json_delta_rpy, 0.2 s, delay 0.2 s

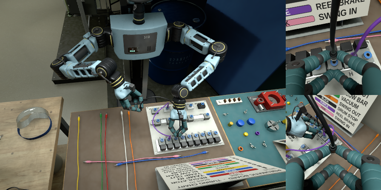R 550 -77 1132, 50 50 -70, 71 -71 0, 5, tips 18 -11 130, 19 10 130, -19 6 130, -19 -4 130. L 627 122 956, 67 -11 -73, -21 -98 -5, 5, tips 19 11 130, 19 -10 130, -19 -4 130, -19 6 130. Base. Camera 934 -130 1786, -56 11 -82, 16 99 3

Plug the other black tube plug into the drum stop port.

{"right": {"grip": 0.00}, "left": {"position": {"x": -0.5, "y": -0.4, "z": -4.0}, "grip": 0.00}}
